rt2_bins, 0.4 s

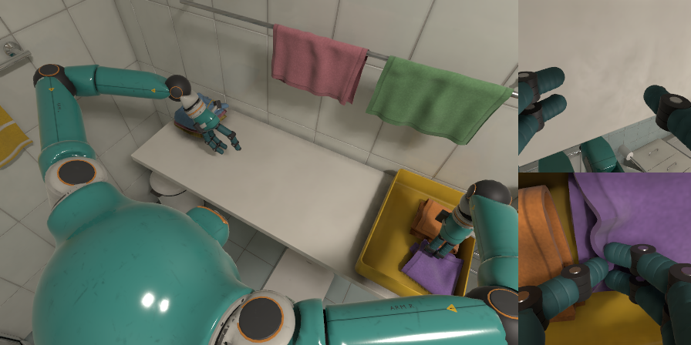R 517 -461 906, -6 1 -100, -99 9 6, 0, tips 0 -6 143, 12 8 145, -12 7 145. L 439 181 976, 15 -54 -83, 5 -83 55, 59, tips 0 39 145, 12 -38 147, -12 -37 147. Base. Camera -11 -280 1667, 48 37 -79, 58 -81 -2

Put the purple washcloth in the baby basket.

0 131 128 128 128 128 128 242 128 118 131 128 136 130 128 137 130 128 128 128 128 128 128 134 128 128 128 128 128 128 128 128 128 128 128 128
